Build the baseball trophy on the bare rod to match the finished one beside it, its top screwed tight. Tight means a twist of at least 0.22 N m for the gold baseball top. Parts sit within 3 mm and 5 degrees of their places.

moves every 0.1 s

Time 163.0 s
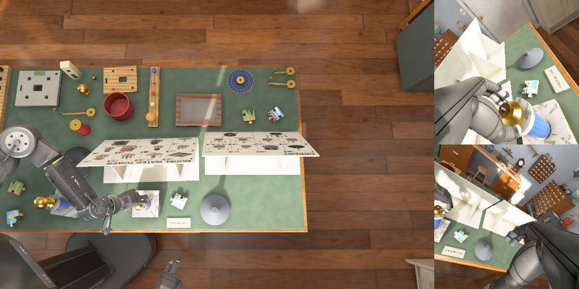C579 R463730198500600500540500592072t513496605i520581606m506582605r492534555l482533550e442713107 L422788252500600500407500464032t512483604i521438605m505440605r491464547l482465543e354713295

Lt500502500i499498500m500498500
Lt500502500i500497500m500498500
L499500500500499500500t500505500i500494500m500494500r500500501l500500501
Lt500508500i500489500m500490500r500501504
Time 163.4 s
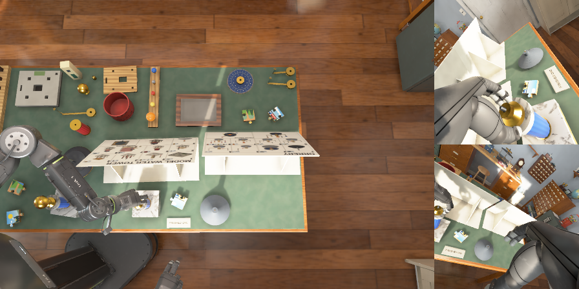C579 R463730198500600500540500592072t513496605i520581606m506582605r492534555l482533550e442713107 L422788252500600500407500464038t512487604i520435605m505437605r491464547l482465543e354713295

Li499489500m500490500r500501503l501502503
Lm500492500r500501505l500501503
Li499500500r500500503
L498498500i500502500m500500501r500499503l501502503
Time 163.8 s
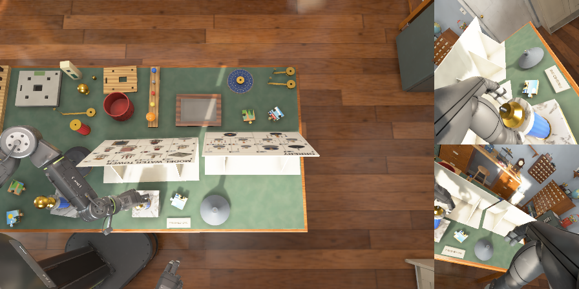C579 R463730198500600500540500592072t513496605i520581606m506582605r492534555l482533550e442713107 L422788252500600500407500463055t512493604i520425605m505426605r491465552l481466547e354713295

L498487500i500503500m500502500r500500502l501501503
L497473501
L496457505500498500500e491470503
L495447511500495500500r500501501l500500501e486464505
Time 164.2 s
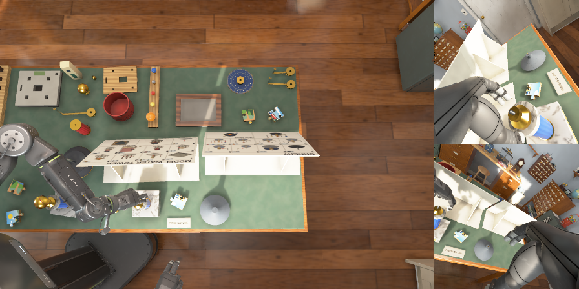C579 R463730198500600500540500592072t513496605i520581606m506582605r492534555l482533550e442713107 L422781252500600500407500462053t512493604i520428605m505428605r491465554l482467549e353708296

L492446524500493500500e477464508
L489451538500491500500
L486456548500490500500
L484459553500490500500t501502500i500498500m500498500
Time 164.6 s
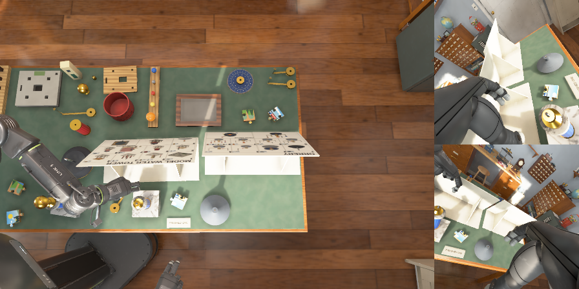C579 R463730198500600500540500592072t513496605i520581606m506582605r492534555l482533550e442713107 L420765261500600500411500455053t512493604i520428605m505428605r491466555l482468550e343697300

L482463555500490500500t501504500i500496500m500496500
L480467556500490501500e457485511
L476474558500490501500e456490510
L472481559501490500500e454495509
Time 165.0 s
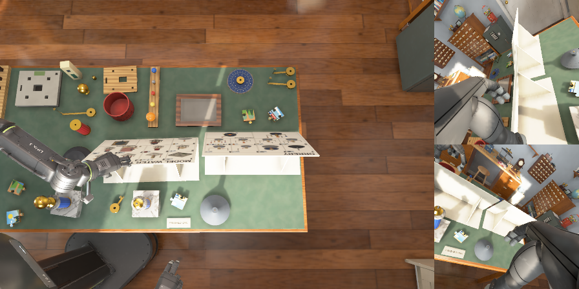C579 R463730198500600500540500592072t513496605i520581606m506582605r492534555l482533550e442713107 L413752282500600500417500444060t513497604i520424605m505424605r491466555l482468550e327692304

L467491559501490500500e453503509
L464500558501490500500e454509508
L461509557500489500500e456513506
L460516554500489500500e456517505
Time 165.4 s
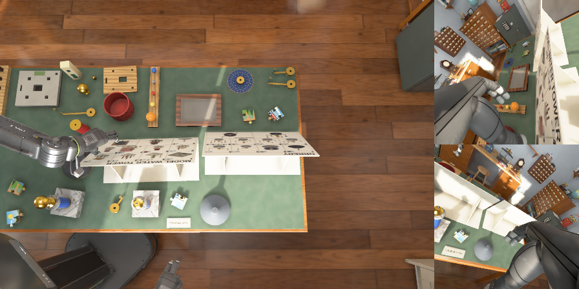C579 R463730198500600500540500592072t513496605i520581606m506582605r492534555l482533550e442713107 L401751302500600500425500434061t513497604i520424605m505424605r491466555l482468550e311695307

L458522551500490500500e459517502
L458526548501490500500
L458527547501490501500
L458527547501490501500
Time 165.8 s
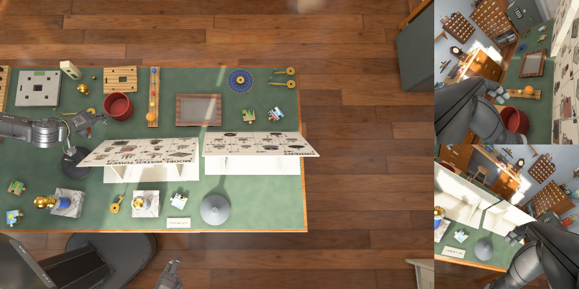C579 R463730198500600500540500592072t513496605i520581606m506582605r492534555l482533550e442713107 L388759319500600500433500426061t513497604i520424605m505424605r491466555l482468550e297701307

L459527548500490500500
L458528549500489500500
L459529549500489500500e479513496
L459529550501490500500
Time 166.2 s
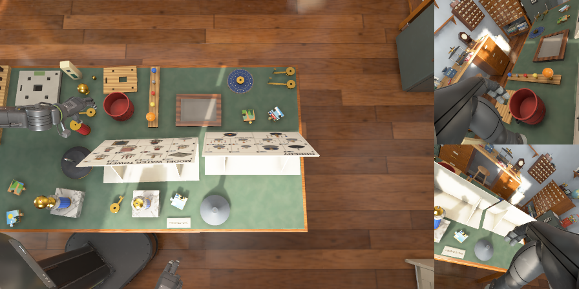C579 R463729198500600500540500592072t513496605i520581606m506582605r492534555l482533550e442713107 L375768333500600500441500419061t513497604i520424605m505424605r491466555l482468550e287707306

L461530549501490500500
L463533547501490500500
L465535546501490500500
L466537546501490500500
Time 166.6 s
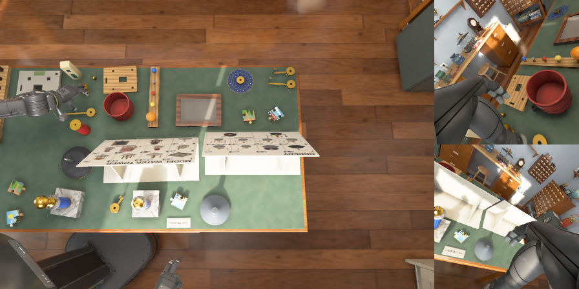C579 R463730198500600500540500592072t513496605i520581606m506582605r492534555l482533550e442712107 L362779350500600500451500413061t513497604i520424605m505424605r491466555l482468550e283711305

L467538545501490500500e508512503
L469538544501489500500e514511505
L471539544501490500500e519517505
L473540543501490500500e522521505
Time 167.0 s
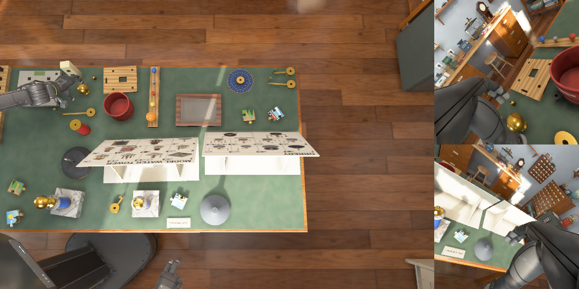C579 R463730198500600500540500592072t513496605i520581606m506582605r492534555l482533550e442712107 L351792366500600499462499407061t513497604i520424605m505424605r491466555l482468550e287716306

L478534536501492500500
L484525527501493500500
L491514516
hold
